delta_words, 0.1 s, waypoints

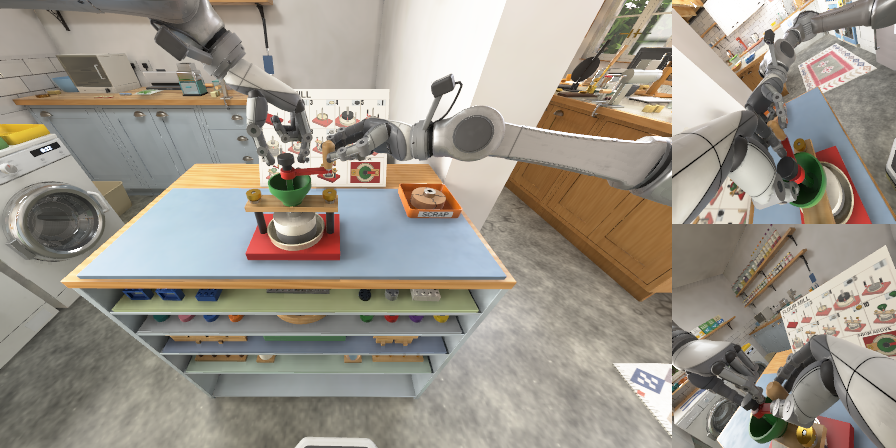R -8 163 415, -92 32 -21, -22 1 98, 17, tips 15 30 134, 26 63 135, 7 64 135, -12 46 60. L -92 164 394, 0 100 -1, -97 -1 -25, 24, tips 14 -23 134, 16 -79 136, 7 -47 80, -11 -43 71. Camera 383, 0 63 77, 100 0 0

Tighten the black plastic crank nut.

R right 1 close 14t496525491i497485494m499491496r500500500 L right 0 tipaway 1 ccw 42 close 1t501500500i500501500m500500500r500500498
